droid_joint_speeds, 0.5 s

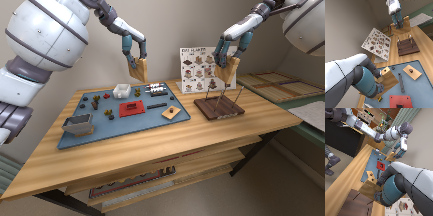R joints 128 58 -63 86 121 -97 -51, 721 -338 260, 0 1 -100, 2 100 1, 12, tips 22 41 153, 31 72 154, 6 73 154. L joints 115 30 -45 94 79 -93 2, 788 52 250, 1 0 -100, -58 81 0, 11, tips 23 -41 153, 28 -73 155, 6 -72 154. Torso joints 281. Camera 264 -9 401, 78 -8 -62, -11 -99 0

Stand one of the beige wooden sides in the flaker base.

[-0.04, -0.02, 0.06, -0.35, -0.02, -0.33, -0.47, 1.00, 0.000, 0.000, 0.000, 0.000, 0.000, 0.000, 0.000, 0.000, 0.000, 0.01, -0.19, -0.01, -0.01, 0.11, -0.01, -0.17, 1.00, -0.002, 0.002, 0.002, 0.000, 0.000, 0.000, 0.000, 0.000, 0.000, -0.001]
